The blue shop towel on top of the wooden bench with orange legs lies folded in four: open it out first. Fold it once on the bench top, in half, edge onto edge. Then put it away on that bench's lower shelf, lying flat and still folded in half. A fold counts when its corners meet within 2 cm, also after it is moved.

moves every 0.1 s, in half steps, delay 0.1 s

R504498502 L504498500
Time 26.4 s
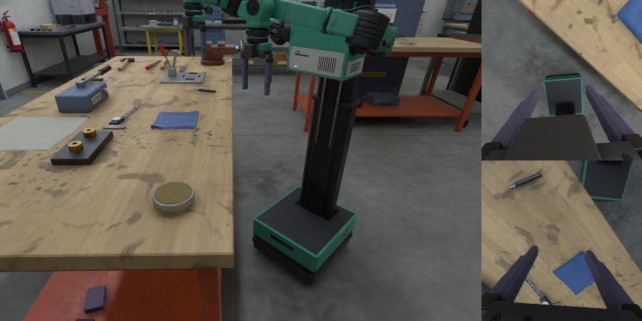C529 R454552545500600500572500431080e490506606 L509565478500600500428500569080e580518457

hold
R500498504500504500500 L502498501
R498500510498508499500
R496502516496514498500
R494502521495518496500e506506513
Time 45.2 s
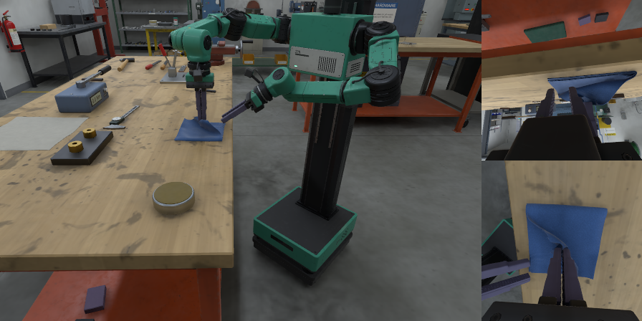C529 R466588474500600500400500504002e490522543 L481592487418558503496500400024e597553453

L491502501
L491502501
L493504501
L493504501
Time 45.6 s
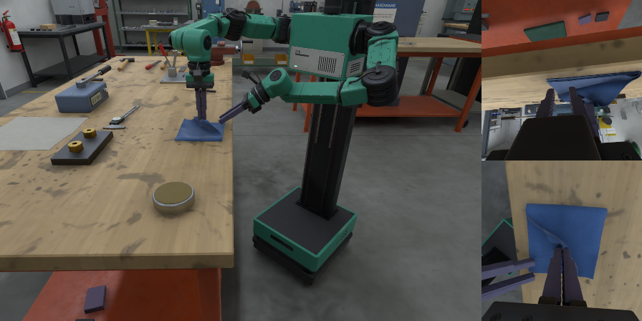C529 R466588474500600500400500504002e490522543 L479593487418558503496500400024e595553454

L493502501
L497504501
L500506500
L502506501
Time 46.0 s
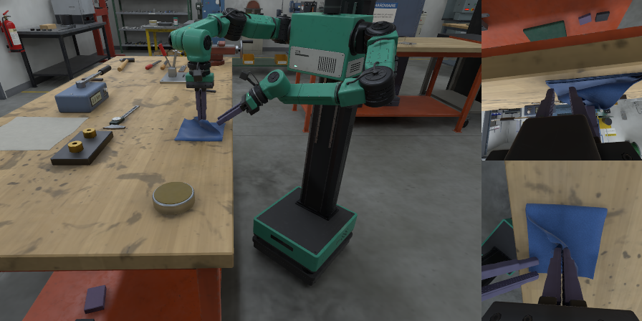C529 R466588474500600500400500504002e490522543 L478594487418558503496500400024e594554455

L501506503
L501506503
L502506501
L502510501
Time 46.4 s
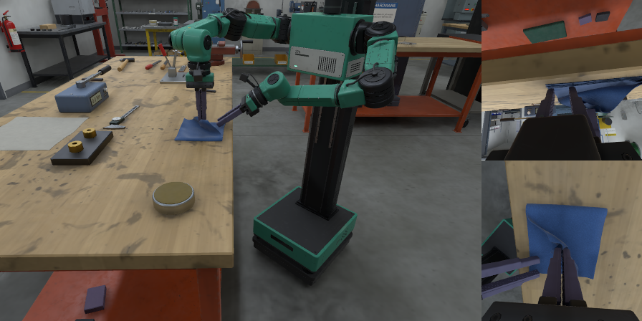C529 R466588474500600500400500504002e490522543 L478596487418557503496500400024e594554455

L502512501
L502500501500500500500
L502500501501500498500
L500500500
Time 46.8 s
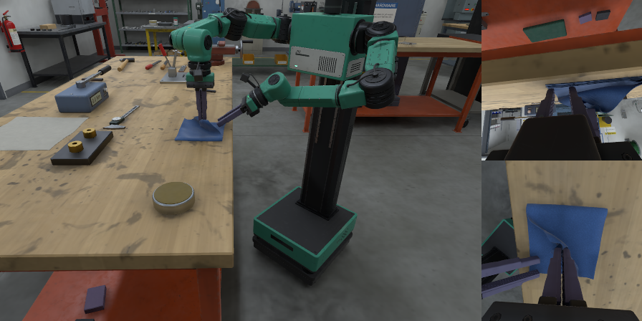C529 R466588474500600500400500504002e490522542 L478596487418557504496500400024e594555455

L502500501
hold
hold
L502500501500500500494
L502500501500500500490
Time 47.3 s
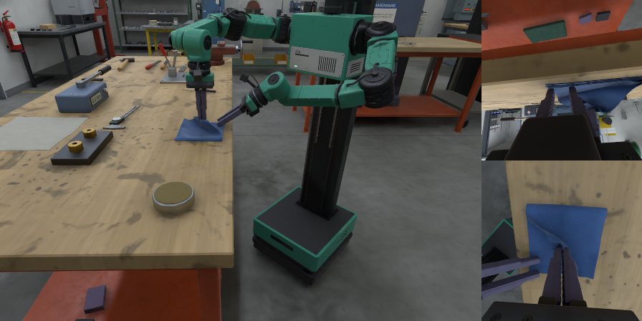C529 R466588474500600500400500504002e490522543 L478596487418557504496500400024e594555455

L504500502499500502490
L502500501498500504493
L502500501
L502500501501500503495
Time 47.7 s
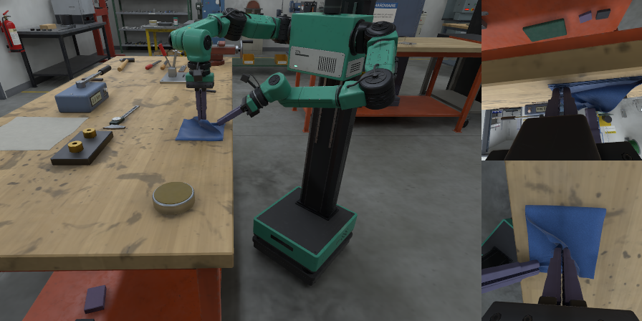C529 R466588474500600500400500504002e490522543 L478596487417556504495499400005e594555455

L502500501501500503500
hold
L502500501499500502500
hold
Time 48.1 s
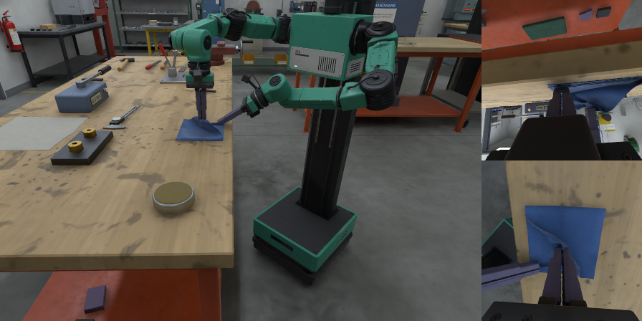C529 R466588474500600500400500504002e490522543 L478596487416555504495500400002e595556455

hold
R499490508499508502500 L503492510505498498500
R493482517496520505500 L503482519510494497500
R485468531493534508500 L503464536519492497500
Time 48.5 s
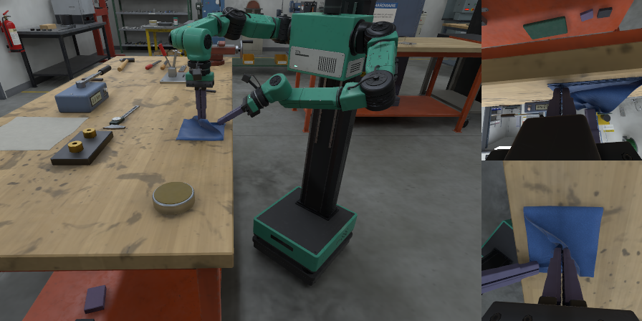C529 R465587475499600500400499508002e489521543 L478595488416555504497502400002e595557455

R478456543489546511500 L502452548526488495500
R475448550487554510500 L503444555530486495500
R475446550487558510500 L503442555532484496500
R473444550489560511500 L503442555535484495500
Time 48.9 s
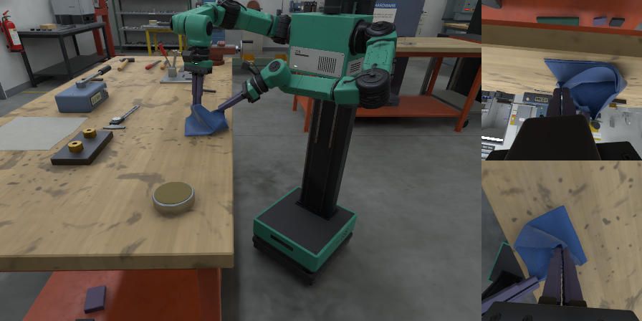C529 R460578484490599493410494543002e484514557 L478585498417556507506522403002e592555456

R472444547488560513500 L504442554535486495500
R472446549487560512500 L504442554532486496500
R471448551485560509500 L502444553530488495500
R470450553483558506500 L502446555528492494500
